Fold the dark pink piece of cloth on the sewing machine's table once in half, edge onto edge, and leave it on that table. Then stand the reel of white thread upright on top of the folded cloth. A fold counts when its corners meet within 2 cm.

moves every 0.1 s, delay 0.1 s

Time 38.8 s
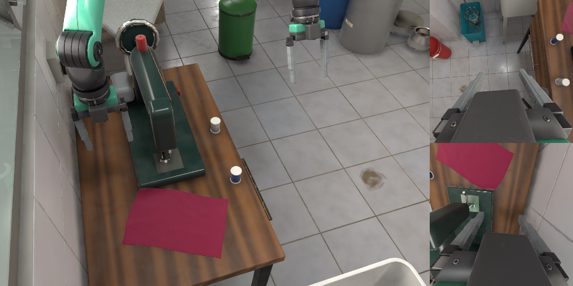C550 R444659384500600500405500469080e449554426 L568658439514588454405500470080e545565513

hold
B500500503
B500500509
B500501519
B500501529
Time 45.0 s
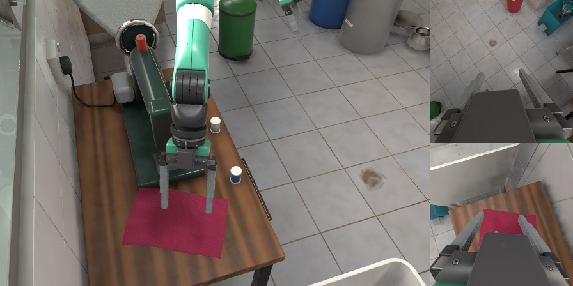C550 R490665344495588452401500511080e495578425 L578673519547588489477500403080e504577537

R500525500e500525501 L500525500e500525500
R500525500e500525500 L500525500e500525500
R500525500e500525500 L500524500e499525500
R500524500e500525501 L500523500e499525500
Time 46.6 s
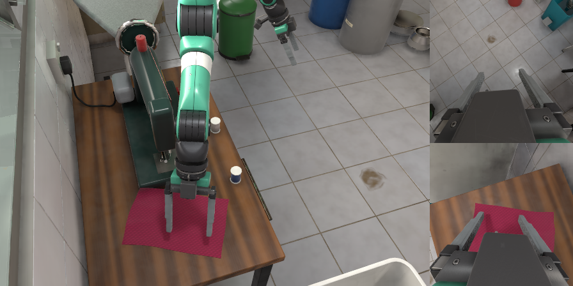C550 R490690344495588452401500511080e495606426 L578698519547588489477500403080e503605538

R495517500500500500460
R494521499500501500460
R495518499
R497514500501500500464
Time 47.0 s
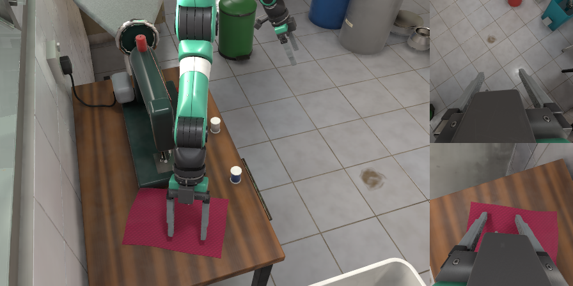C550 R488696344495588452401500511057e494605423 L578698519547588489477500403080e503605538

R498511500
R500509500
R500509500
hold
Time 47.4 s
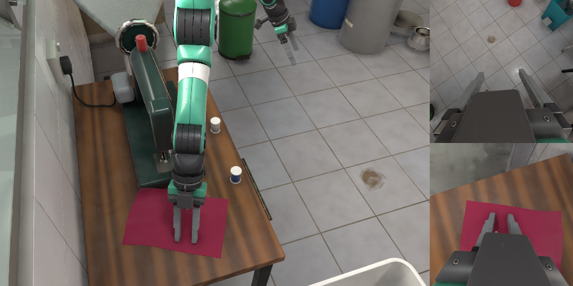C550 R487699343495588453401500511028e494604418 L578698519547588489477500403080e503605538

hold
hold
R509505498501497499500
R518504492500494500500
R526503487500490499497
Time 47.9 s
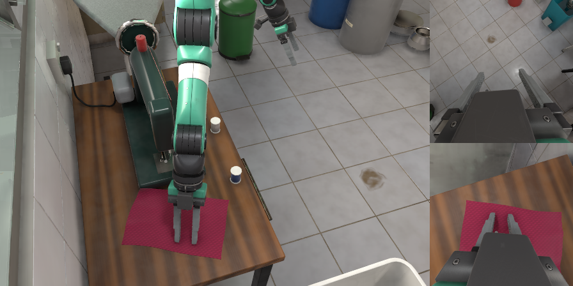C550 R488699343495588453401500510029e494604417 L577698519547588489477500403080e503605538

R529503487500488499496
R526503488500488499490
R523501490500490500505
R515492494500493499509
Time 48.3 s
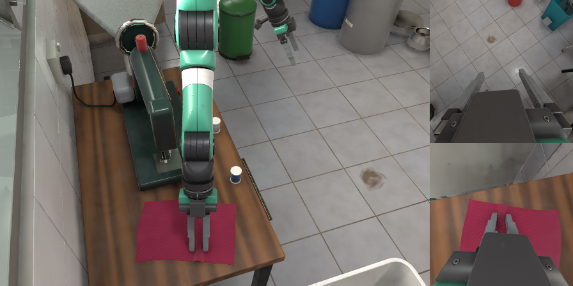C550 R496699337501587451400499498019e495602410 L577698519547588489477500403080e503605538

R506481499501497499500
R485476505502501499500
R465481511504504500500
R448488515506506500500
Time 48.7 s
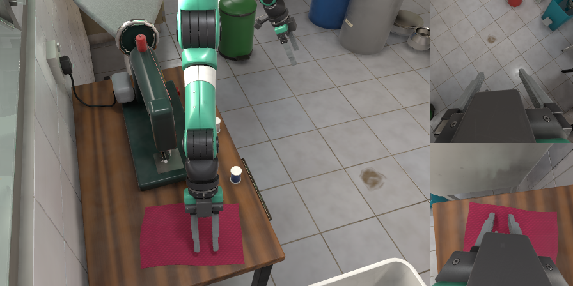C550 R499694336503588452400500493031e495603414 L578698519547588489477500403080e503605538

R440493517506507500500
R439496517507508500500
R440497518507508500500
R448497515506507500500
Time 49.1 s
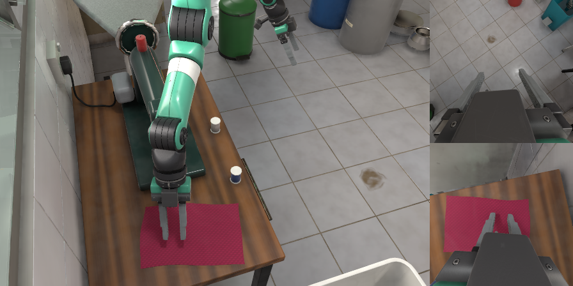C550 R476691343500592460400501502028e489604418 L578698519547588489477500403080e503605538

R458497513505506501500
R474499508
R487500504
R496500501
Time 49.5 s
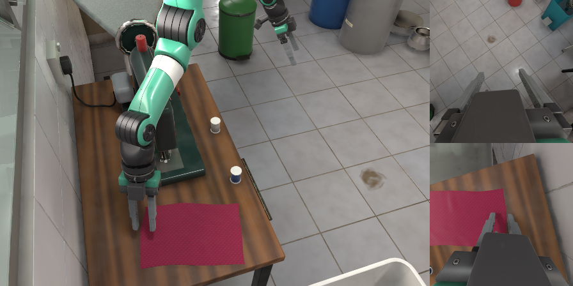C550 R463690346497594465400500508028e486603417 L578698519547588489477500403080e503605538

hold
hold
R497509500501501500500
R494517500502501499500
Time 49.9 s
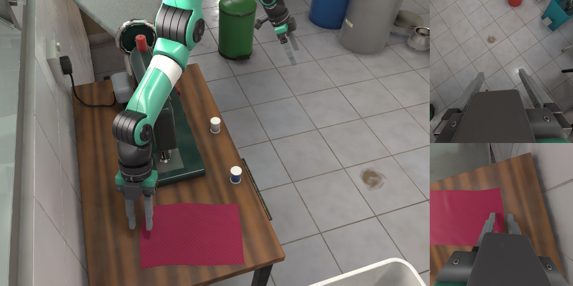C550 R462691347497594465400500508028e486603416 L578698519547588489477500403080e503605538

R493521500502501499500
R494518500502501500500
R497515500
R499511500
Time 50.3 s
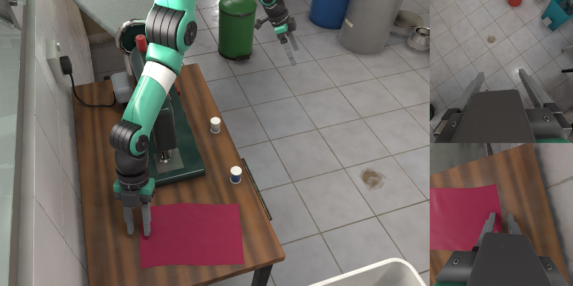C550 R460697347497594467400500510028e482601410 L578698519547588489477500403080e503605538

R500509500
R500508500
hold
R500504501
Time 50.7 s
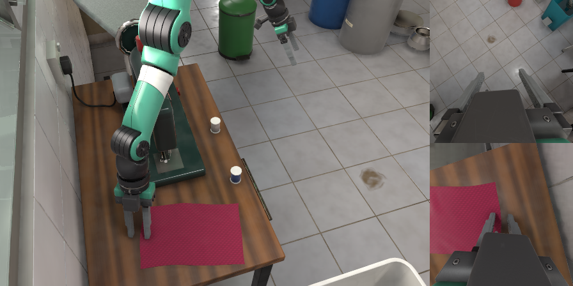C550 R460700346497594467400500510028e480598405 L577698519547588489477500403080e503605538

hold
hold
hold
R502504503501500501493
R502504503501500501486
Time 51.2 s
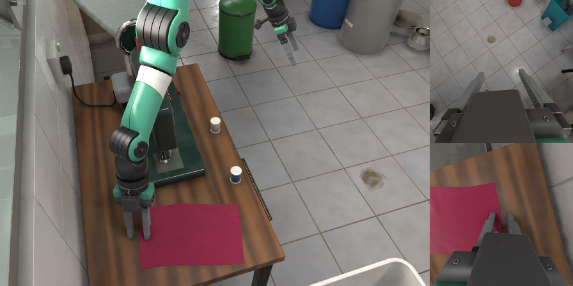C550 R460700346498595467400501509028e479597404 L578698519547588489477500403080e503605538

R503504503
R502504504500501501489
R502504504
R503504505501500501495
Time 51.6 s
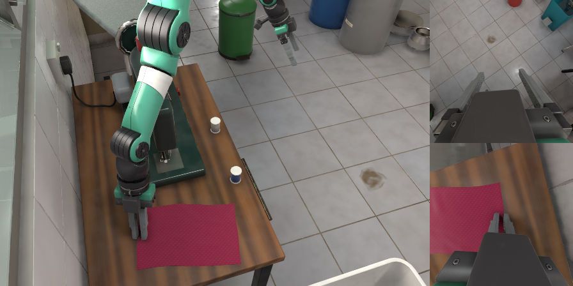C550 R460700345497595467400501510010e479597404 L578698519547588489477500403080e503605538

R503504505501500500495
R502504505501500500500
hold
hold
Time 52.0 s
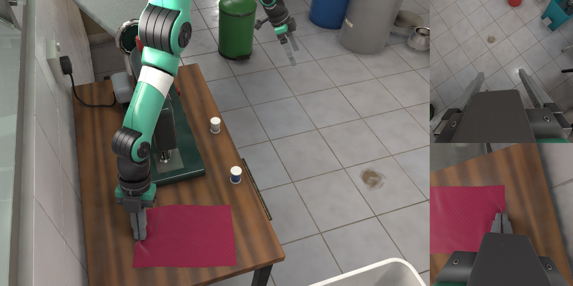C550 R460700345497594467401500510002e480598405 L577698519547588489477500403080e503605538

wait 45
R502503505
R505496505499499502500
R509486505497497504500
R514476503495496506500
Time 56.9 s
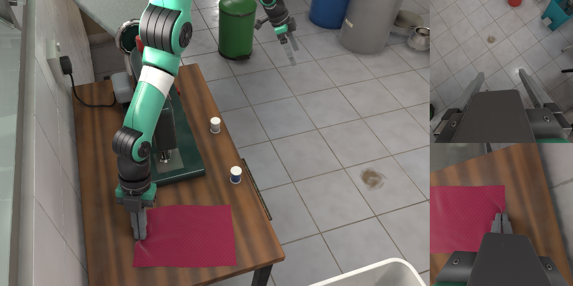C550 R461699346496594467400500510002e481599406 L577698519547588489477500403080e503605538

R517469501494495508500
R523468500494494510500
R530469501494492512500
R537472501494491513500
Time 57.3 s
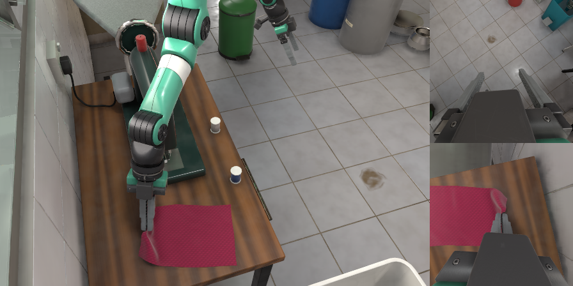C550 R466690347490591461401491504002e490605422 L578698519547588489477500403080e503605538

R541476502495490513500
R545484502496490513500
R547492502497489512500
R547502501497491510500
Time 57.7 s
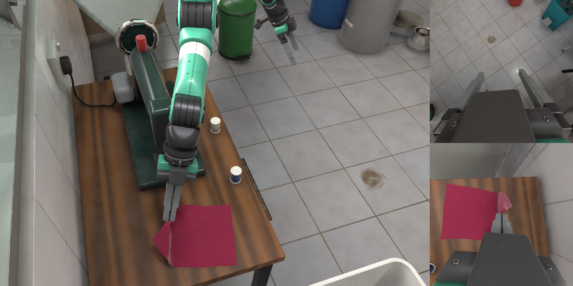C550 R480681348480586454403475494002e495606433 L578698520547588489477500403080e503605538

R546510502498494507500
R543517501499497505500
R538519501500500504500
R530518501
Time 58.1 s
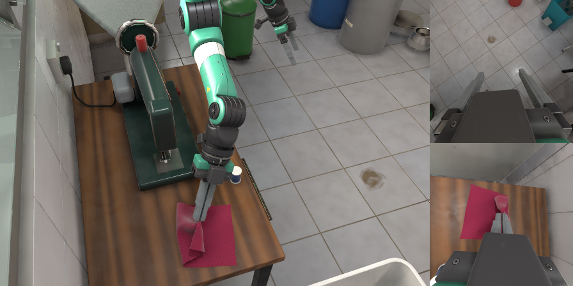C550 R497683348475582449408464487002e497606432 L578698519547588489477500403080e503605538

R522514501501501502500
R513509501
hold
R502502501
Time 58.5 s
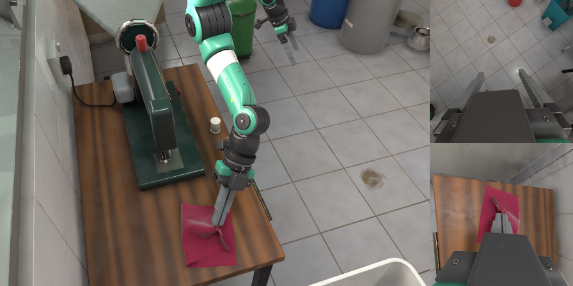C550 R506689348472582450409461488002e501605425 L578698519547588489477500403080e503605538

hold
hold
hold
R503506498502501500500
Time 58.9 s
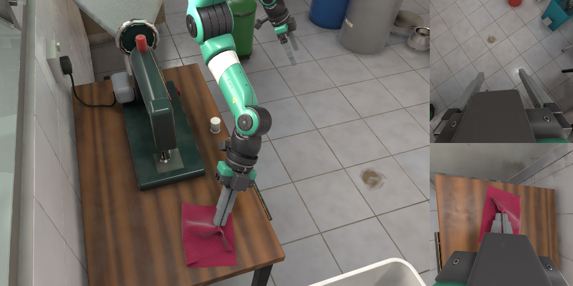C550 R507689349472582450409461487002e501605425 L578698519547588489477500403080e503605538

R506512497503503500500
R509517496505504500500
R509517497505503500500
R508516497505503501500
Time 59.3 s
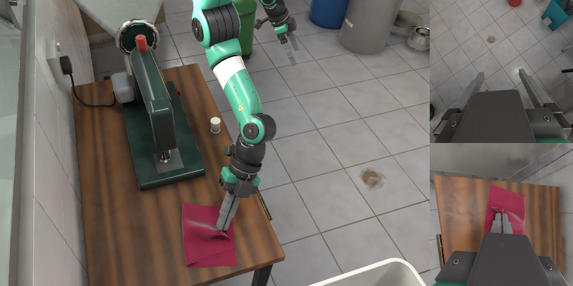C550 R509694348470584455408461489002e506603416 L578698519547588489477500403080e503605538

R507513498504502501500
R505508499503502500500
hold
hold
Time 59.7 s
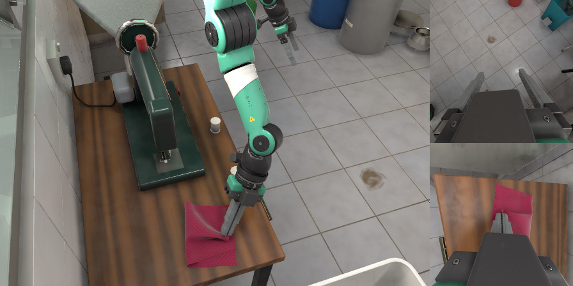C550 R511698347468585459408461490002e512599407 L578698519547588489477500403080e503605538

R500501500501500500500
hold
hold
hold
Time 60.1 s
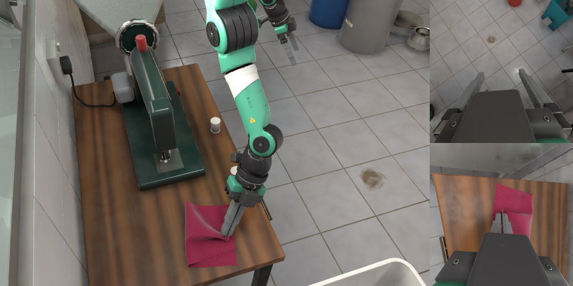C550 R511698347468586459408461489002e512598406 L578698519547588489477500403080e503605538

R502499500500500500516
R504498500
R505497500
R506497502499499500500
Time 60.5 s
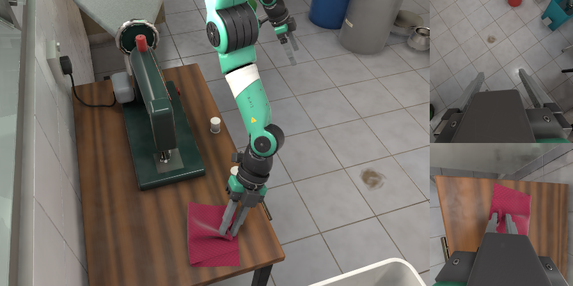C550 R512698347468586459408461490018e513598406 L577698519547588489477500403080e503605538

R507490501494497499500
R508482500488495499500
R507477501485494499500
R507476501484494499500
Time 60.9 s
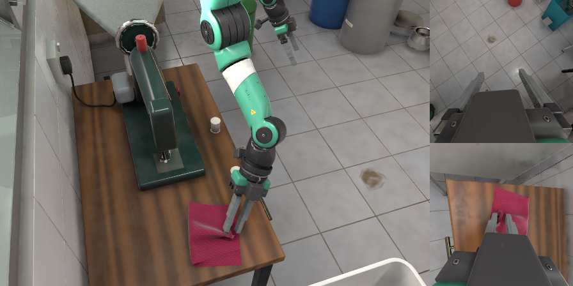C550 R514693347471582451408461489018e509602414 L578698520547588489477500403080e503605538

R505482499488495499500
hold
hold
hold
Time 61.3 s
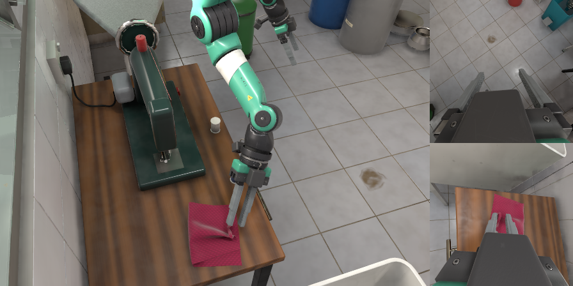C550 R516688347475576440409461489018e504605425 L578698520547588489477500403080e503605538

hold
R498501495503497495500
R496502489506494489500
R493501484507491486500
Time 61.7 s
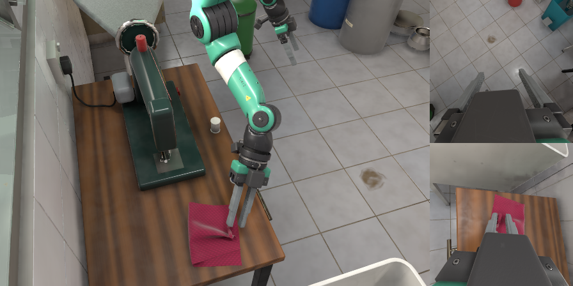C550 R516688346478578441408464487018e503605425 L578698520547588489477500403080e503605538

R493500483507491485500
R494500483507491485500
R494499483507491485500
R494499483506490486500
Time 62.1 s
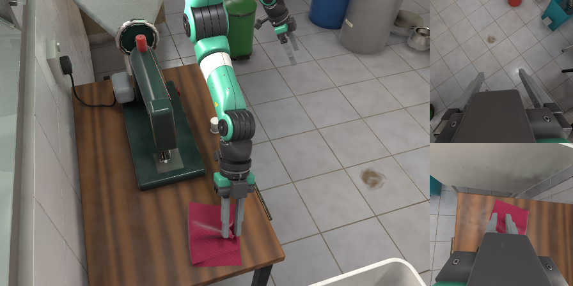C550 R513689341500585448405484474018e499605424 L578698519547588489477500403080e503605538

R494499485506491487500
R496499490504493491500
hold
hold
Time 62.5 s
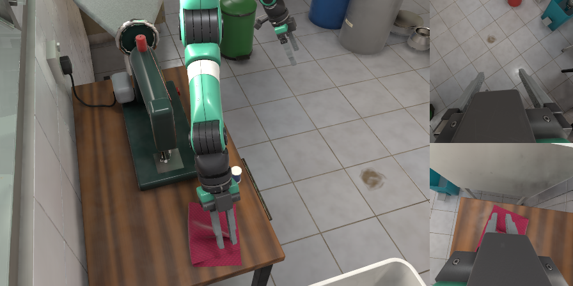C550 R511688336517587454407499464018e497604417 L577698519547588489477500403080e503605538

hold
hold
hold
R500505500e500505500 L500505500e500505500
R500512500e500512500 L500512500e500512500
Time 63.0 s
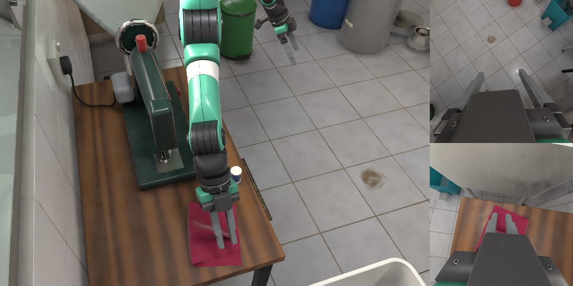C550 R511688336517587455407500463018e497604416 L578698519547588489477500403080e503605538

R500517500e500517500 L500517500e500517500
R500515500e500516500 L500514500e499515500
L500508500
hold
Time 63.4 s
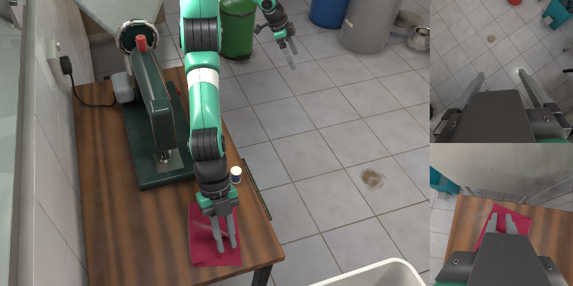C550 R511694336517587455407500463018e497608416 L578703519547588489477500403080e503610538

hold
L500500500
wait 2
R501507500502500500500
R501514500503500500500
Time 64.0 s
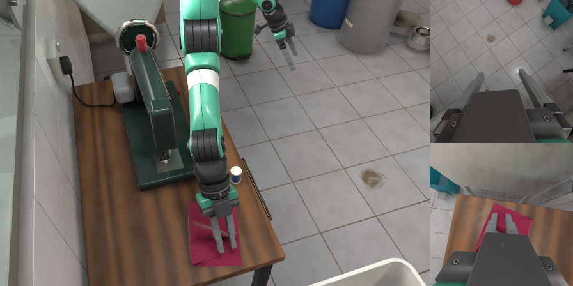C550 R511694336517588455407500464018e497609416 L578703519547588489477500403080e503610538

R501516499503500500500
R500513500502501501500
R500508500
R501504499500503500500
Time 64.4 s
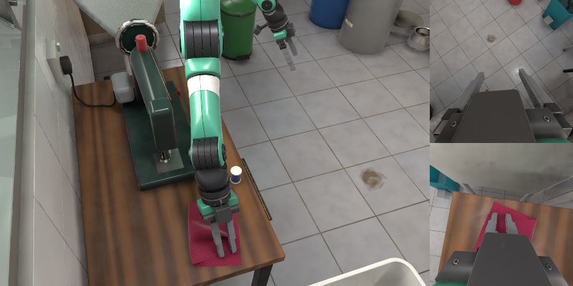C550 R512699336517589457407500464018e497607410 L577703519547588489477500403080e503610538

R501502497500505500500
R502502495500509500500
R503502493501510500500
R503502493501511500500
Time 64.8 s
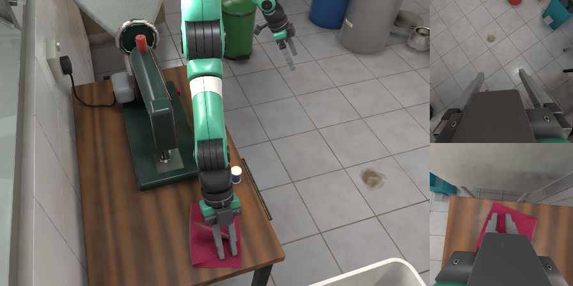C550 R512699333513589456404500473018e498606408 L577703519547588489477500403080e503610538

R502502496
R501502499500504500500
hold
hold
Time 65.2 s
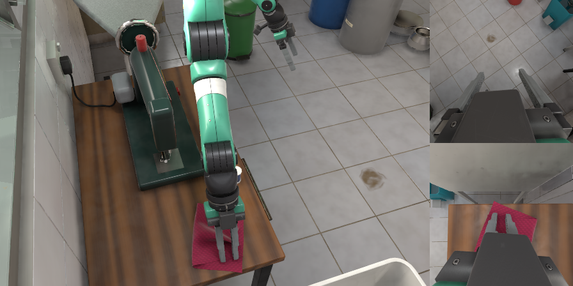C550 R513699332510589455402500479018e500605406 L577703519547588489477500403080e503610538

hold
R500502506502506500500
R499502511504513500500
R498502515505518500500
R496502516505519500500
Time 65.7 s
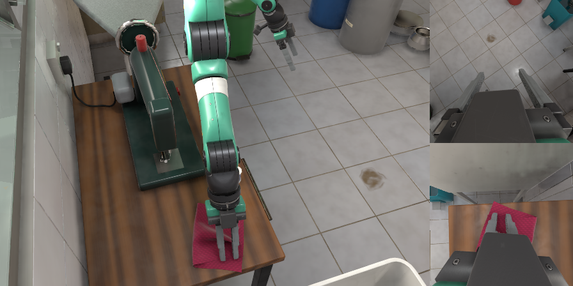C550 R513699333507590456401500485018e500606408 L578703519547588489477500403080e503610538

R496502516505519500500
R496500514505517500500
R498491511501506500500
R499480506495494500503
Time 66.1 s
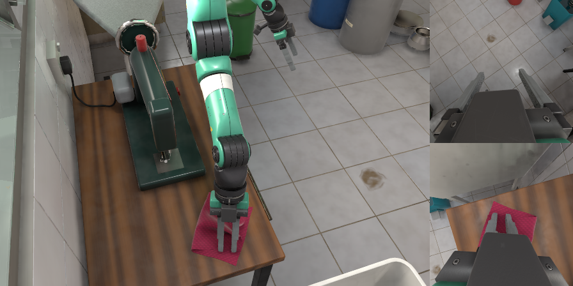C550 R511699338497592461400501508018e501607411 L578703519547588489477500403080e503610538

R501478503493485500500
R502483503493481501507
R503491503495480501500
R503495504495480500504
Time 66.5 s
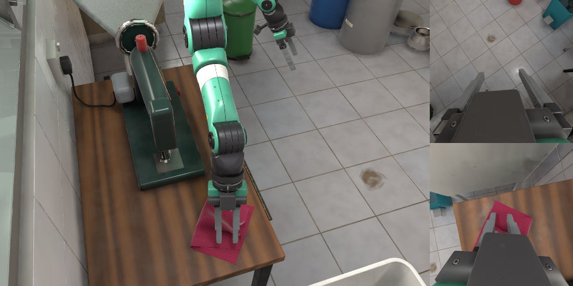C550 R511693340502589455400500496025e499610421 L577703519547588489477500403080e503610538

R504498505496480500500
R504499504496479500505
R505500505497479500500
R504500505497479500504
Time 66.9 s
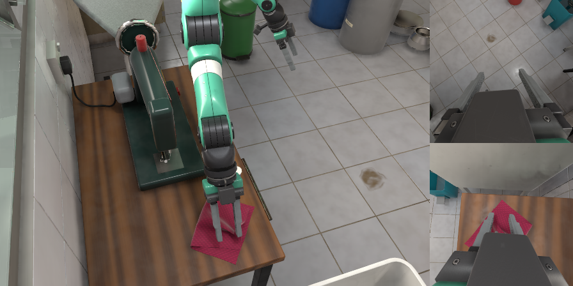C550 R513692342514587453404499471034e497611425 L578703519547588489477500403080e503610538

R504500506497479500500
R504500506497479501504
R505500506497480501500
R505500506497480500505
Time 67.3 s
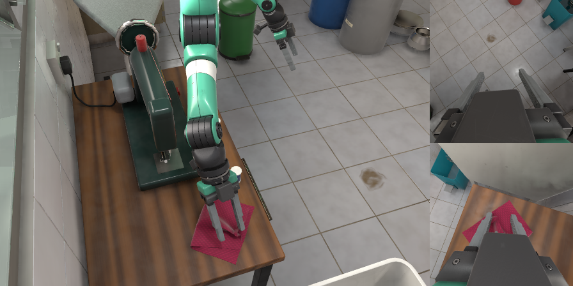C550 R514692344526586455415498447042e496611426 L578703519547588489477500403080e503610538

R504500506497479500500
R503500506497480500500
R503499504498486500500
hold
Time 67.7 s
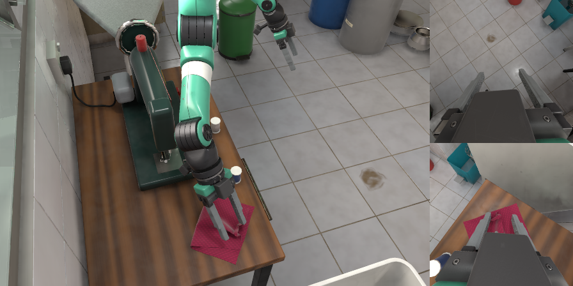C550 R516691346536584460432495427047e495611424 L577703519547588489477500403080e503610538

hold
hold
R499508501502496500500
R498515503503492500500
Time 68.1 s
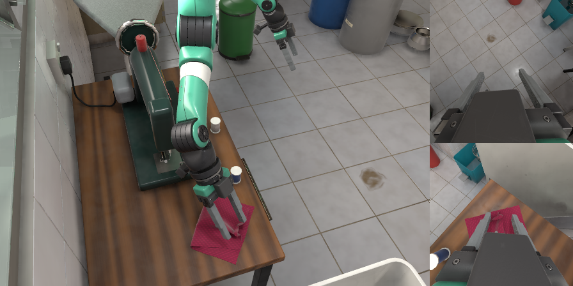C550 R516691347539584462436495423047e494611424 L578703519547588489477500403080e503610538

R498519503504490499500
R499517503504491499500
R500514502503494500500
R500510500502496500500
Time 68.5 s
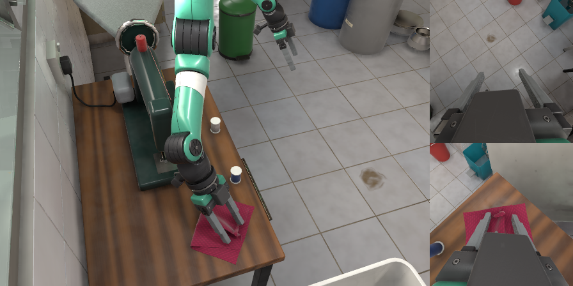C550 R516698348544585470445499416047e493609415 L577703519547588489477500403080e503610538

R500506500
hold
hold
hold
R499503500
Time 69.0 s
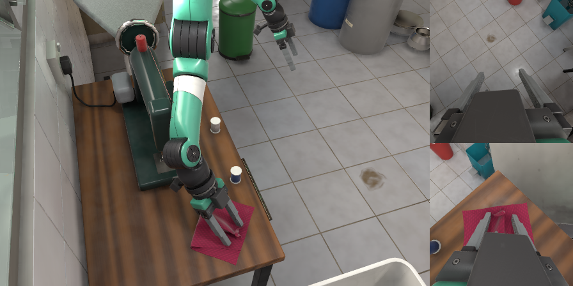C550 R516699347545585472447500415047e492607411 L578703519547588489477500403080e503610538

R498503499501500501507
R497503498
R497503498501500501511
R497503498
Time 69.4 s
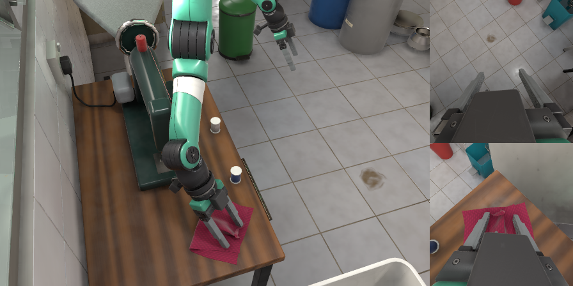C550 R515699346544585472447500415059e492607409 L578703519547588489477500403080e503610538

R497503498500501500508
R497503497
R497503498501500500507
R498503499501500501500
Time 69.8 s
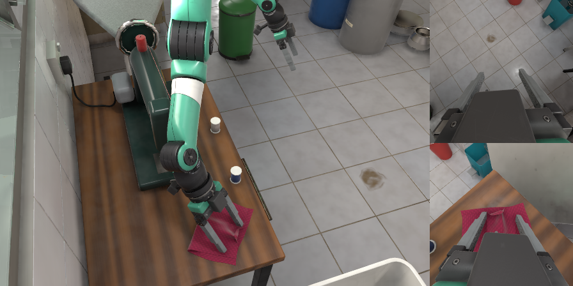C550 R514699345545585472447500415072e491606408 L578703519547588489477500403080e503610538

hold
hold
hold
R499503501500500500507
